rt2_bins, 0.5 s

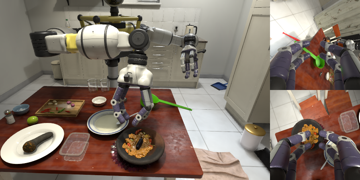R 881 -465 174, 20 -30 -93, -86 -52 -2, 32, tips 30 -29 234, 29 29 235, -29 29 235, -29 -29 235. L 770 150 218, 53 -67 -51, -3 -62 79, 40, tips 29 32 234, 29 -33 235, -29 -33 234, -29 33 234. Camera 1334 -826 604, -68 58 -45, 64 77 1

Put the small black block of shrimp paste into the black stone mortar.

0 74 135 147 128 128 128 214 128 128 128 128 128 128 128 128 128 128 128 128 128 128 128 128 128 128 205 128 128 128 128 128 128 128 128 128 128 128 128
